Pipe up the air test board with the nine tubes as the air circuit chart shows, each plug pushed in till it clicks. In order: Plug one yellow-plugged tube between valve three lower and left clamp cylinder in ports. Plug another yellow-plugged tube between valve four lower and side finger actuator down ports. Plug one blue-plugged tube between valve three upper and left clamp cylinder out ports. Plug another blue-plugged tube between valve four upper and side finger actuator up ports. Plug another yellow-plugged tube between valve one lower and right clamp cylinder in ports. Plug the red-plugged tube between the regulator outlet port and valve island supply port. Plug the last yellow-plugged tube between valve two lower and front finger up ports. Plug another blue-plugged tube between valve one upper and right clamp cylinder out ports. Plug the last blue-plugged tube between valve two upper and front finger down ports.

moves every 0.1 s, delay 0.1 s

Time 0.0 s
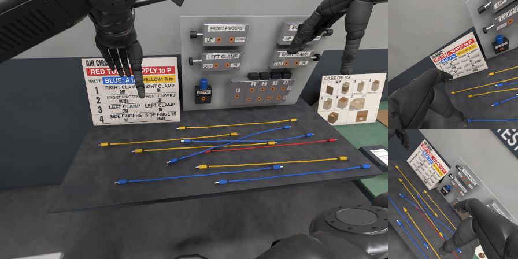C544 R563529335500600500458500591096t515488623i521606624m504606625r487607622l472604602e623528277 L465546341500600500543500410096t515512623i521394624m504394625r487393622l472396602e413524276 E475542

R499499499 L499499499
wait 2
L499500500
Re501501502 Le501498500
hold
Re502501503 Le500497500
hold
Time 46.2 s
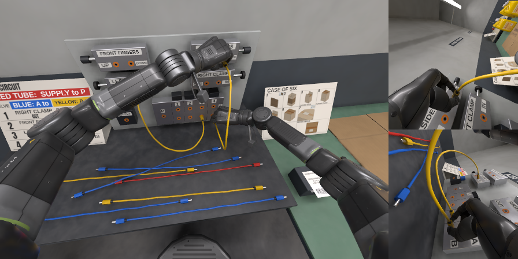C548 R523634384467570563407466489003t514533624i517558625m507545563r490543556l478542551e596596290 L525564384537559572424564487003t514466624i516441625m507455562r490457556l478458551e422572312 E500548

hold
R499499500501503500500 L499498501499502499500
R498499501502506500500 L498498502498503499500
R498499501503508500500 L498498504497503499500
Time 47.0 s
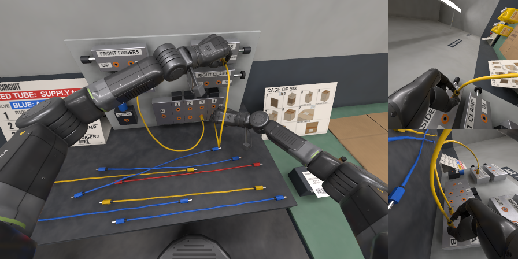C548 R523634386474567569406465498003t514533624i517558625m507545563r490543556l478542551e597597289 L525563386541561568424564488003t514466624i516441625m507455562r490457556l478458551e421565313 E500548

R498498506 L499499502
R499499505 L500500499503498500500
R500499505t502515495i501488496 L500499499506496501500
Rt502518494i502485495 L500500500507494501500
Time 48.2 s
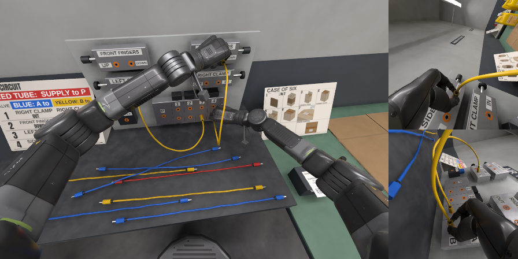C548 R523634389474567569406466498002t513535624i516558625m507545563r490543556l478542551e594597291 L525564389534554577425565488003t514466624i516442625m507455562r490457556l478458551e424573313 E500548

hold
hold
R500499504 L497499504
R501499506t506536481i507466480 L496499507t505464482i507533481m500500501
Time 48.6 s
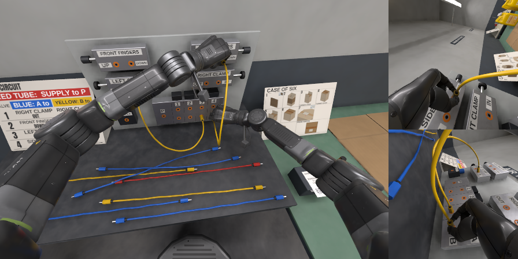C548 R523634389474567569406466498002t513535624i516558625m507545563r490543556l478542551e594597291 L525564389534554577425565488002t514466624i516442625m507455562r490457556l478458551e424573313 E500548

Rt507539478i508463477 L496499507t506461479i508536478
Rt507540478i508462477 Lt505460478i508537477
R500499505
hold
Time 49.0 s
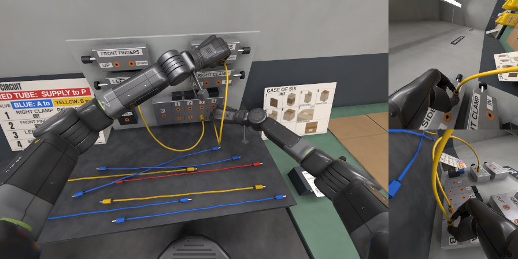C548 R523634390473567569406466498001t514535624i517558625m507545563r490543556l478542551e593597292 L524563391534554577425565488002t514465624i516442625m507455563r490457556l478458551e424572314 E500548

R500499505
hold
R500499507 L496500507
R500499509 L496500509
R500499512 L495500511
R500499513 L495501513
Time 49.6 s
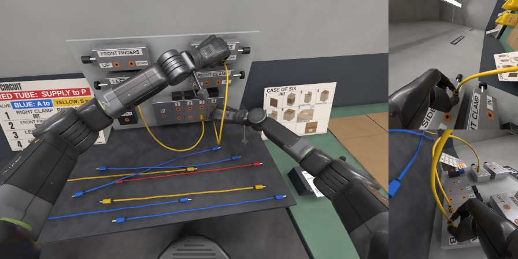C548 R523634390473567569406466497001t514535624i517558625m507545563r490543556l478542551e593597293 L524563391534554577425565488001t515465624i517442625m507455563r490457556l478458551e424572314 E500548

R500499514 L495501514
R500500513i508461476e496496506 L495501515
L496501513t506460478
R500500512
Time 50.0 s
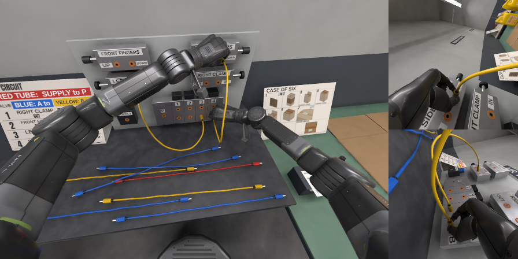C548 R522634392473568569406465497001t514535624i517558625m507545563r490543556l478542551e591597295 L524563393535554577425565488002t515465624i517442625m507455563r490457556l478458551e424571315 E500548

hold
hold
R500499504 L497500504
R500499498 L499499498e498502499
